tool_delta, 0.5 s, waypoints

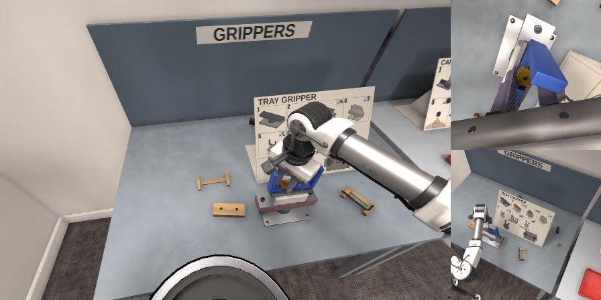R 164 482 313, -1 100 0, -70 0 71, 25. Base. Camera 626, 0 74 68, 100 0 0

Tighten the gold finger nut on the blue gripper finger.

R500500500501500586497 B500500500
